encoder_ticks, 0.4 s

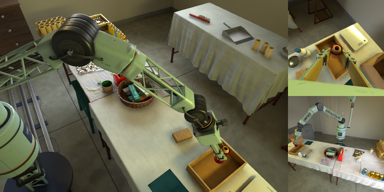R joints 38 58 71 0 20 0, 927 -712 190, 41 -32 -85, -62 -78 0, 46. Torso joints 155. Base. Camera 365 -913 1055, 37 59 -72, 85 -53 1
2485,2708,2853,2047,2275,2048,46,155,0,0,2048

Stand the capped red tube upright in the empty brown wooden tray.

2486,2762,2860,2040,2208,2060,44,155,0,0,2048
